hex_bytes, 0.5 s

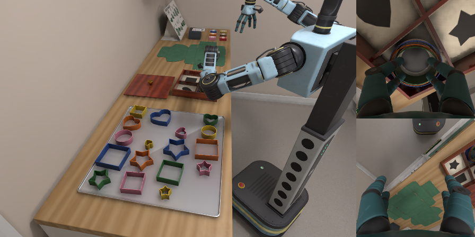R 415 428 1422, 0 100 0, -78 0 -63, 112, tips 19 -66 131, 19 66 131, -19 66 131, -19 -66 131. L 173 690 1146, 0 100 0, 77 0 63, 45, tips 19 31 131, 19 -30 131, -19 -30 131, -19 31 131. Base. Camera 1589, 0 63 78, 100 0 0

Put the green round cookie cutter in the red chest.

8008008008008008000008008008008008008008008008008008008007FF802810800800800A587DB62882B800A42858800A76866800601834800800800
